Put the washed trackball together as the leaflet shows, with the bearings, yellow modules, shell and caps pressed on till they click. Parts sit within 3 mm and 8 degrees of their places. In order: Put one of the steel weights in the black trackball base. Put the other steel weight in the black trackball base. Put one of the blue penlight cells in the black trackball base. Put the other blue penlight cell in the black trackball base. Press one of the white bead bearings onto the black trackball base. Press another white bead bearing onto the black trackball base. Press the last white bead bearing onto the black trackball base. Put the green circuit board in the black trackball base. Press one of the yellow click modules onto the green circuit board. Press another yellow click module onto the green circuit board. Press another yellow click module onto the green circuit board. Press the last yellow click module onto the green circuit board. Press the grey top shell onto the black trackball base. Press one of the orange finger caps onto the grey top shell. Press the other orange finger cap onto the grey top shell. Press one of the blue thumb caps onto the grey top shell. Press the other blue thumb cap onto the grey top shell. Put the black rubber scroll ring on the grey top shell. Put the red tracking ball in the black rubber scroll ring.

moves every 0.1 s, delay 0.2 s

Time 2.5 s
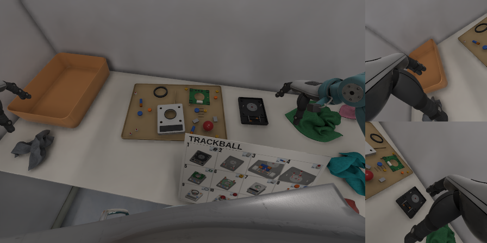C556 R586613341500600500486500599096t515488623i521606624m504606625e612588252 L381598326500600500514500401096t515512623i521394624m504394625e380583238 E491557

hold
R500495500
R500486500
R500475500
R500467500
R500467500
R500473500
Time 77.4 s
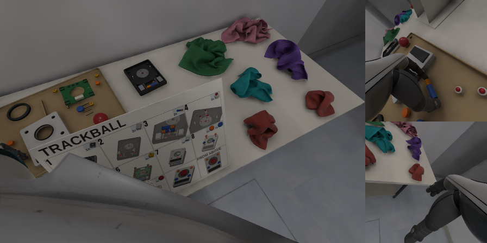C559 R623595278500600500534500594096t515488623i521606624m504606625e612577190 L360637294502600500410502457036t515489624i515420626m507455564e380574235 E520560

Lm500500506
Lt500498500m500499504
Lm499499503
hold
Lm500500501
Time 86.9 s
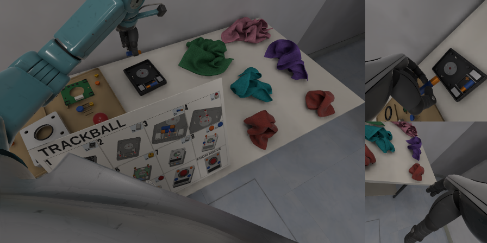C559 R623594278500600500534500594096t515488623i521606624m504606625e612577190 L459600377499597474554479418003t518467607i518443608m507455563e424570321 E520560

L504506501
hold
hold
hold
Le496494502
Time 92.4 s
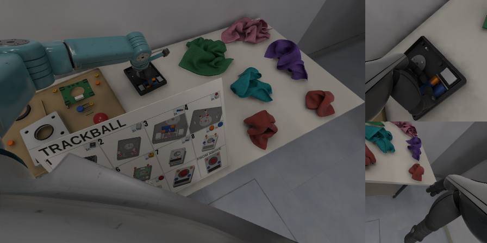C559 R623595278500600500534500594096t515488623i521606624m504606625e612577190 L463639379518596480552474419003t518467607i518443608m507455563e416562322 E520560

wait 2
Lt499494497
Lt500497498i501504498
Lt500501500i500500501
Li500499500
Lt500502500i499498500
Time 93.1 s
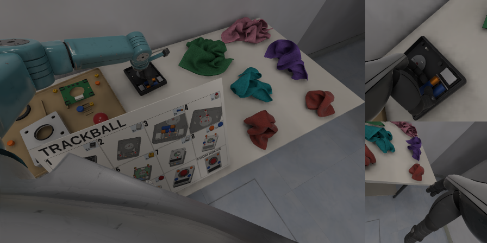C559 R623594278500600500534500594096t515488623i521606624m504606625e612577190 L463639379518596480552474419003t517467607i518443608m507455563e416562322 E520560

Lt500503500i499497500
Lt500504500i499496500
Lt500501500i499496500
hold
Li499498500
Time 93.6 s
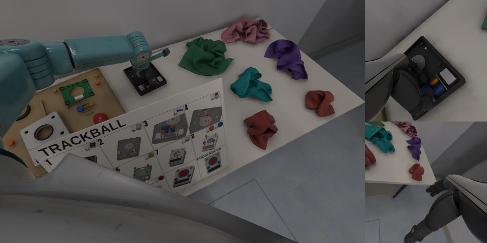C559 R623594278500600500534500594096t515488623i521606624m504606625e612577190 L463639379518596480552474419009t517471607i518439608m507455563e416562322 E520560

Li500499500m500501505
Lm500502507
Lm500501509
hold
L500497500
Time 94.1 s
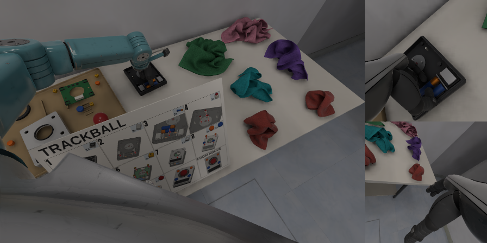C559 R623594278500600500534500594096t515488623i521606624m504606625e612577190 L463639379518596480552473419008t517470607i518437608m507457570e416562322 E520560

L499493499500499500500m499500502
L495484495500496501500
L489474488501491501500m500500501
L480473479501482501500t500501500i500499500
L470479469501474502500
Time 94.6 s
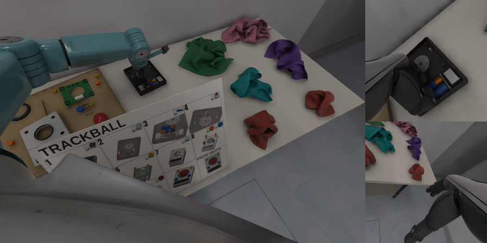C559 R623595278500600500534500594096t515488623i521606624m504606625e612577190 L461632377518597482557475422008t517470607i518436608m506457574e411559321 E520560

L462488461501468503500
L458496456501464504500e471494483
L456500454501462504500
L456501453500461504500
L456501453499461504500
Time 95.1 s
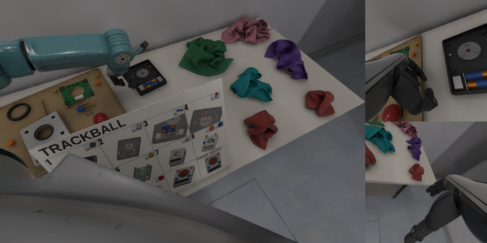C559 R623595278500600500534500594096t515488623i521606624m504606625e612578190 L441626357520598497592480466010t517471607i518435608m506457574e396556312 E520560

L456501454499461505500
L464500462499470504500
L477500475498482503500
L485501484498490502500
L488501487499493501500
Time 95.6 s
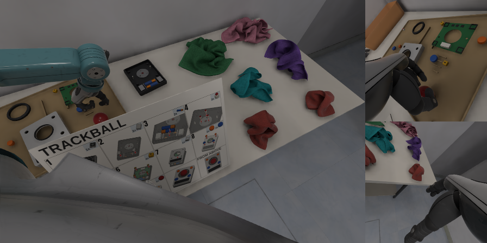C559 R623594278500600500534500594096t515488623i521606624m504606625e612578190 L422626337513599506597486522010t517471607i518435608m506457574e385552302 E520560

L489501487499493501500e492501489
L488500488499493501500e493511485
L488500488499493501500e492517481
L485500485499494501500e490513478
L481500481499496502500e488504477
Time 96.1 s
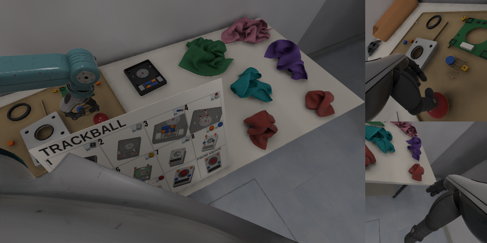C559 R623595278500600500534500594096t515488623i521606624m504606625e612578190 L415626330510599506593488535010t517471607i518435608m506457574e380555295 E520560

L478500478499497502500e487497477
L478501477499497502500e487494477
L479501479499497502500e488491479
L480500480499499502500e490487483
L482500481499500502500e490489482
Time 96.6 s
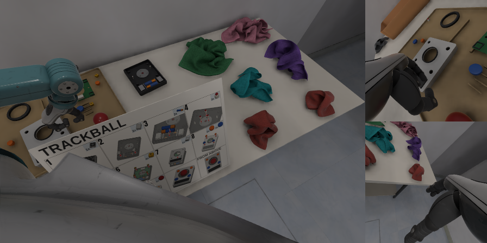C559 R623595278500600500534500594096t515488623i521606624m504606625e612578190 L404626319507600506591491541010t517471607i518435608m506457574e374554283 E520560

L483500481e492499476
L482500481498500501500e494512467
L474500473498500502500e494515452
L463501463498500503500e496512437
L457500456498500504500e503514424
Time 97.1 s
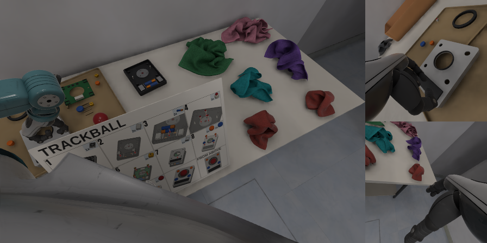C559 R623594278500600500534500594096t515488623i521606624m504606625e612577190 L394626308505600503591494541010t517471607i518435608m506457574e369555267 E520560

L456499455498500505500e513517421
L456500455498500505500e522516425
L457502455498500504500e528512431
L460507457498500504500e532512442
L463513461498500504500e533514454
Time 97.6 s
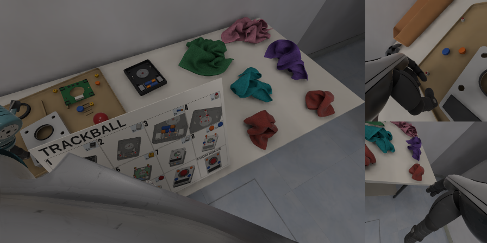C559 R623595278500600500534500594096t515488623i521606624m504606625e612578190 L370626284498600500591502541010t517471607i518435608m506457574e377562227 E520560

L472520470e531519469
L481523480499500502500e527523482
L490520490e520521493
L497513496e513514497
L500507500e507508499
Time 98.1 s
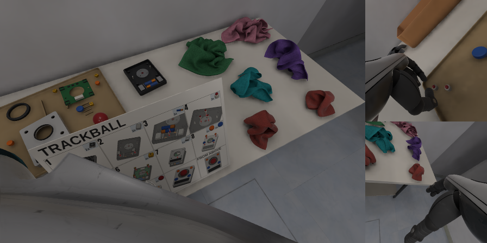C559 R623594278500600500534500594096t515488623i521606624m504606625e612577190 L355634270494600497591507542010t517471607i518435608m506457574e392571212 E520560

hold
hold
hold
hold
L499502501e503504500
L498503501500501500500e506507499
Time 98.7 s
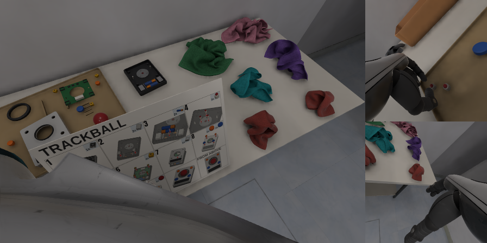C559 R623595278500600500534500594096t515488623i521606624m504606625e612578190 L355636270494600497591507541010t517471607i518435608m506457574e393573212 E520560

L498505501e507509500
L499506500e507508500
L500506500
L500506500
hold
